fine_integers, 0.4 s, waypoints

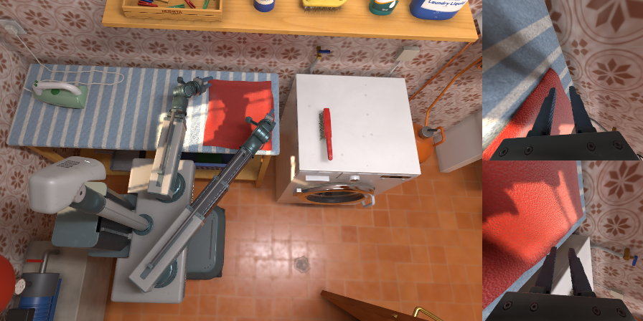R 507 569 65, 25 76 -60, 33 52 79, 23. L 193 741 64, 43 67 -61, 23 57 79, 26. Camera 348 -144 1400, 1 33 -95, 100 3 2
50684,56900,6464,6393,26690,13606,2334,19344,74087,6367,5907,25077,12014,2610

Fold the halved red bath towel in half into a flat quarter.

50806,57445,6664,-3617,23481,8901,2334,19709,71676,6643,-3357,22617,6369,2610
